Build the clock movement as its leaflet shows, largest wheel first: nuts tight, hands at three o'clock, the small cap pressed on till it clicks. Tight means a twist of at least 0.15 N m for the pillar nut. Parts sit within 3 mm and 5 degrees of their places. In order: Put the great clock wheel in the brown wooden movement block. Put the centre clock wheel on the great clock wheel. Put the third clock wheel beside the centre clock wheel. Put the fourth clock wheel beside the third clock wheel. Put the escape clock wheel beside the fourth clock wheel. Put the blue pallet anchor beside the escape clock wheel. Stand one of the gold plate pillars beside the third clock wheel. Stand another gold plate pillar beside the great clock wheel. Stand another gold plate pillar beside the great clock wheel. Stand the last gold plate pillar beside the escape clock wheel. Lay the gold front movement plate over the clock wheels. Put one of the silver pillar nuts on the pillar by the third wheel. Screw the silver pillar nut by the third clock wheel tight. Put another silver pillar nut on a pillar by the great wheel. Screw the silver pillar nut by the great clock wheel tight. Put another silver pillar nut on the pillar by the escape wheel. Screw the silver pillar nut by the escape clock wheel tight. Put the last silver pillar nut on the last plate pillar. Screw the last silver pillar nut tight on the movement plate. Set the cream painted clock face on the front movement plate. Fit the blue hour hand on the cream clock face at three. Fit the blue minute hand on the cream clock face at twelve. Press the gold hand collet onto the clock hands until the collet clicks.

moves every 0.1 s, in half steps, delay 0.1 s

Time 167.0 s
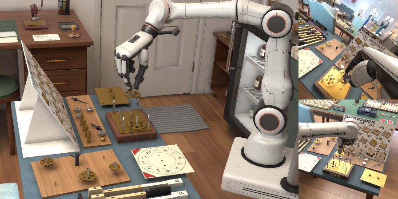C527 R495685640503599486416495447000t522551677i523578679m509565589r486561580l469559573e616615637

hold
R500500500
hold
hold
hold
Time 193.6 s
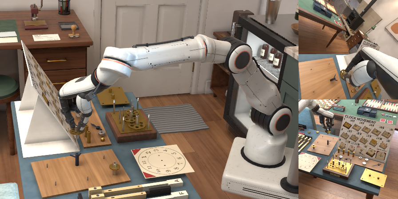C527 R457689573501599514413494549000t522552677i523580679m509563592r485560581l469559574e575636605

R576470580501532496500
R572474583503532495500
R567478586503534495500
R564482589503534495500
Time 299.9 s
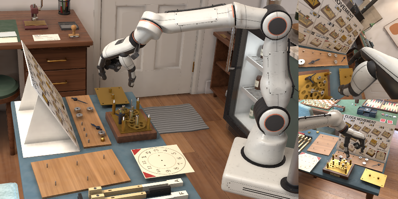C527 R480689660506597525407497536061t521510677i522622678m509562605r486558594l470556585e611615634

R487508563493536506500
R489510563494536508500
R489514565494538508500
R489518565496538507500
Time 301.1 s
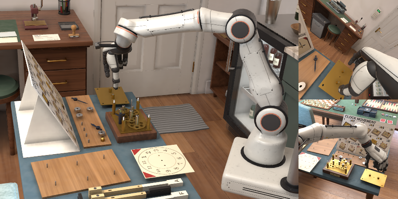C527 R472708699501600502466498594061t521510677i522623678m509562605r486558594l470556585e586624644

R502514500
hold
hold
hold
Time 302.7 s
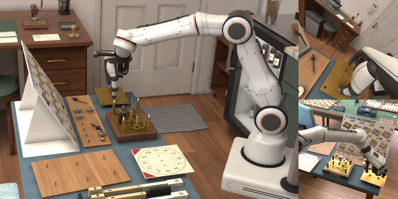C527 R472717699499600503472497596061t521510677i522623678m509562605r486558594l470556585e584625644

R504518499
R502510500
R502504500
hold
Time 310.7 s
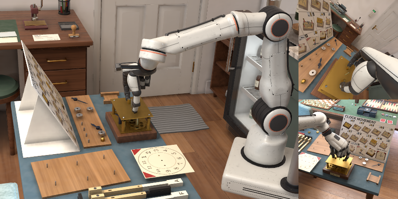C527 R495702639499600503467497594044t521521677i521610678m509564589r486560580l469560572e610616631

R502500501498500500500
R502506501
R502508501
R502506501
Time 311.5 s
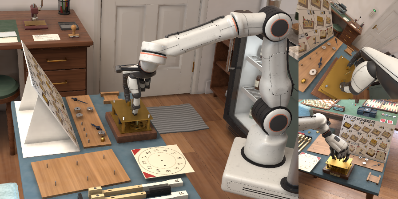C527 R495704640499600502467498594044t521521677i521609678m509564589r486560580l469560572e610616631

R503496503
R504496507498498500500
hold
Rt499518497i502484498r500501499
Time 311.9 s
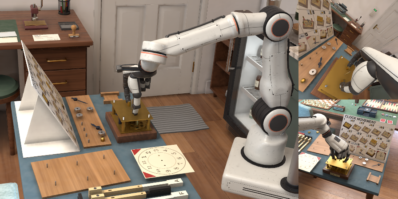C527 R495704640499600501466498594044t522521677i521609678m509564589r486560580l469560572e611616631

R500496500
R499496496500502500500
R499496494
R499494494500502500500
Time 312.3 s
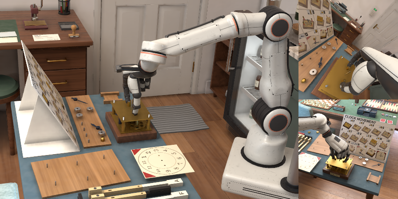C527 R495704639499600501467499594044t521521677i521610678m509564589r486561579l469560572e610616631

hold
hold
R500496502
R503496503500498500500
Rt502518498
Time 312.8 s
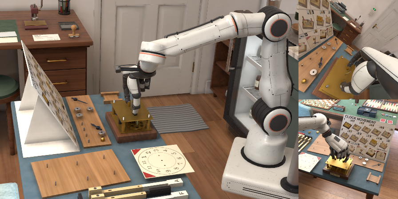C527 R495705639499600501468498595044t520522676i521610678m509564589r486561579l469560572e610616630

hold
hold
R500498502t501509499i501491499
Rt499500500i500499500
Rt500499500i500501500
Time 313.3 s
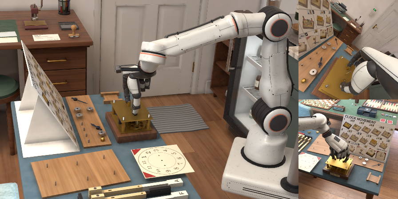C527 R495705639499600502467498594045t521521677i521610678m509564589r486561579l469560572e610616630

R502498501t500499500i500502500
Rt500499500i500502500
Rt500498500i500503500
Rt500492500i500508500m500499506r500498505l501497503
Rm500499508l500498504
Rt501495500m500501510r500497510l501497508
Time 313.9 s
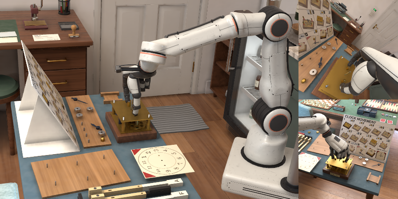C527 R495704639499600502467498594051t520517677i521615678m509563590r486561580l469559573e610616631

Rm500500509l501499505
R502492501m500499507r500500505
R502480501m499498506r500500503l500500502
R502472501r500500503l500500502
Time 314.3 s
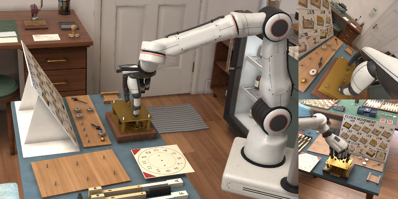C527 R495704640499600502467498594058t521512677i521620678m509563602r486558590l469556580e610616631

R502470501m500500502l500500502
R500476502r500499502l501500502
Rl501500502
hold
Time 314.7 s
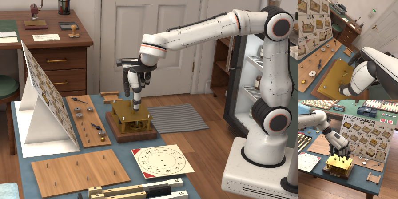C527 R495698640499600502467498594058t521512677i521620678m509562605r486557593l469556582e611615631

R502500500l500499502
hold
R497498497500498500500t500506500i500495500
R490496492500494500500t500511500i500489500
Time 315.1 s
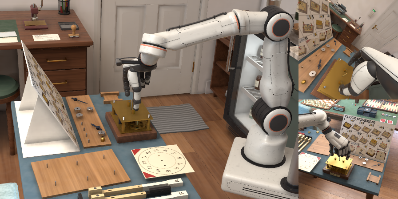C527 R495698639499600502467498594058t521512677i521620678m509562606r486557593l470555585e611616631

R469492491500488500500t500512500i500488500
R442490498500480502500t500511500i500488500
R422494511500472502500t500510500i500488500
R418500527500466500500t500509500i500488500
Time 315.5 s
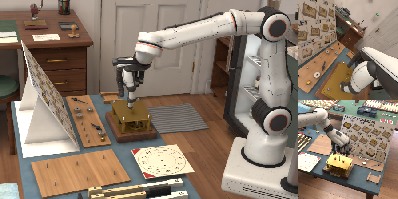C527 R490697638499600502461498592042t521522677i521609678m509562606r486557593l469555585e607616630

R419506539499464502500t500509500i500494500
R423510546499462504500t500509500i500494500
R432514550499462504500t500503499i500495499m500500499l501500499
R435520553499464504500t500501500i500497500m499500500l501500500
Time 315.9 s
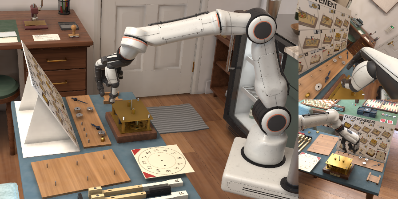C527 R470699645500600502436499577023t521535677i521597678m509562605r486557593l469555585e597619631

R442528558500464506500t500501500i500498500
R450540562501464506500t501507499i501493499m500500498r500501498l500501498
R462548563501466506500t500501500i499500500m500500501r499500500l500501500
R479558557500470506500t499500500i499501500m500500501
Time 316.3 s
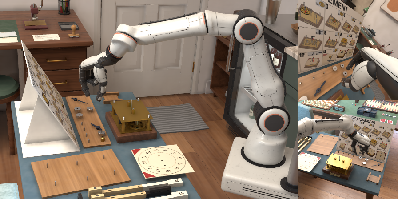C527 R458704655500600501419499558020t522537677i522594678m508562605r486557593l470555585e589622636

R495554547500476506500t499498501l500499501
R505538530499484504500r500500501
R507518513
hold
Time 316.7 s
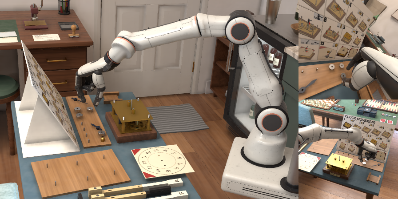C527 R454717666498600501408498539018t521538677i521594678m509562606r485557593l469555585e586624641

R502500501500500502500
hold
hold
R502506500
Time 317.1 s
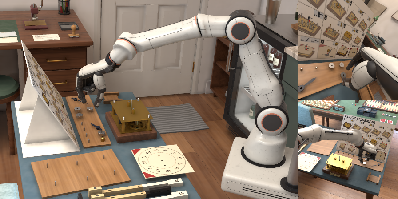C527 R454718667497600501408497539018t521538677i521594678m509562606r486557594l469555585e586624641

R501512498
R501518498
R501520498
R502518500
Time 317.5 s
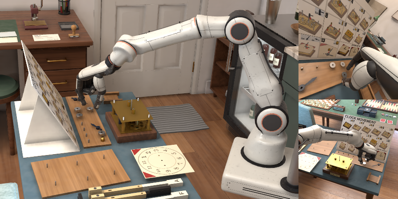C527 R454720667497600501408497539018t521538677i521594678m509562606r486557594l469555585e585624641

R502514501
hold
hold
hold
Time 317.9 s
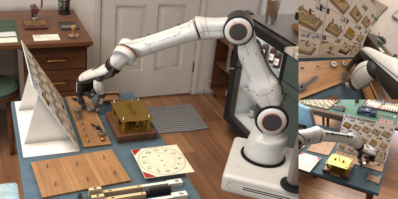C527 R454723667497600501408497539018t521538677i521594678m509562606r486557594l469555585e584625641

R504502499
hold
R504500499
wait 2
Rt500506500i500495500
hold
Ri500495500
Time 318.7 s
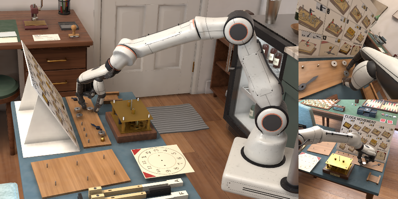C527 R454723666497600501408497539015t521541677i522592678m509561606r486557594l469555585e584625641

Rt500506500i500494500
Rt500506500
Rt500502499i500498499
Rt501506498i501495498m500500498r500501498l501501499
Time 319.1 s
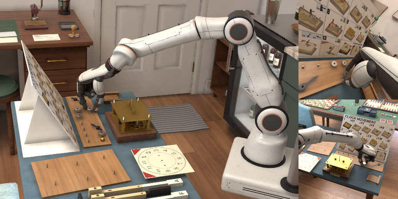C527 R454723666497600501408497539009t521544678i522588679m509561606r486557594l469555585e585625641

Rt501509497i501491497m500499495r500500496l501501496
Rt501511497i501491497m500499495r500500496
Rm500500495r500500496l501501496
Ri501491498m500500495r500500496l501501496
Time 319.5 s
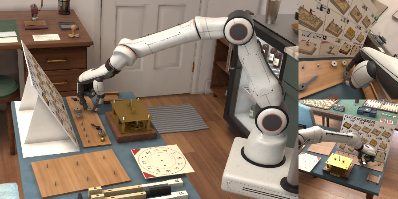C527 R454723666497600501408497539008t521544677i522587678m509561602r486557590l470556581e585625641

Rr500501496
Rm500500496r500501496l500501497
Rm500500496r500501496l500501497
hold
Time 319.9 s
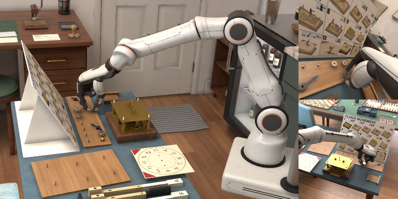C527 R454723666497600501408497539008t521545677i522587678m509562596r486558585l470558577e585625641

Rm500500496r500501496l500501497
R502498501m500500496l500501497
R502494501
R502488500m500501497r499502498
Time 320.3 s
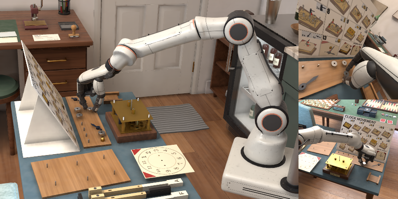C527 R454723666497600501408497539008t521545677i522587678m509562591r486558581l469559573e585625641

R502482500t501507498i501493498m500502498
R502478500t501505499i501496499m500501501r499502501l501500501
R502482501m500500504r500500503l501499503
R502490501m500499505
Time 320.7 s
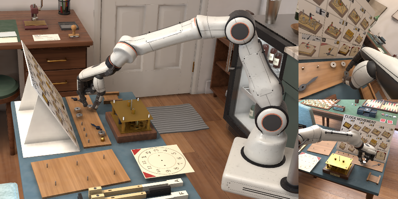C527 R454721666497600501408497539009t521545677i522588678m509563589r486560580l469559573e586624641

Rr500499503l501499503
hold
hold
R502488500
R504474499
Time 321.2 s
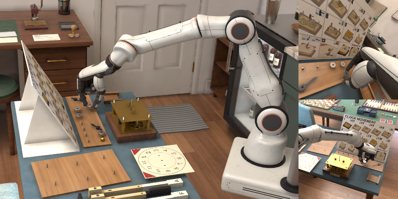C527 R454720666497600501408497539009t521545677i522588679m509562594r486559584l470558576e586624641

R515454500500498500500t500504499m500500502
R529438499500496500500
R551430498500496500500t500505499i500494498
R569436497500496500500t501506499i501493498m500500499
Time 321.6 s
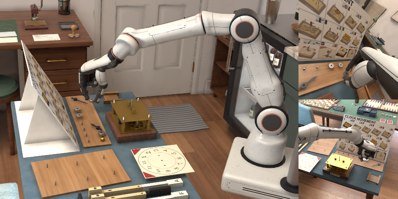C527 R457711666497600502407496537009t521545677i522588679m509562595r486559584l470558577e591622640

R584450498500494498500t501507499i501492498m500501498r500501498l500500499
R592464498500494498500t501509498i501492498m500501496r500501497l500501498
R594476497498494499500i501491498m500501496r500501497l500501497
R598482496t501510497i501491497m500501496r500501497
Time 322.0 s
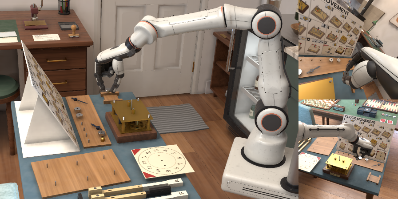C527 R474700665496600502406495534009t521545677i522587678m510563594r486560583l469558576e609616637

R590492496499496496500l500500498
R580500497
R555506497499498496500r499501499
R533508498
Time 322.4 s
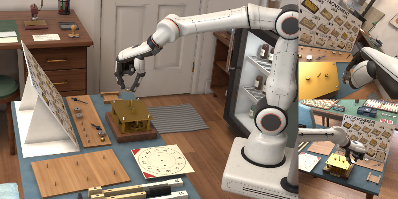C527 R493698664495600501405495531009t521545677i522587678m510564590r486560580l469559573e627614633

R515508500
Rt501507498i501493498
Rt500504499i500496499m500499501r500499501l501500501
Rm499499503r500499503l501499502
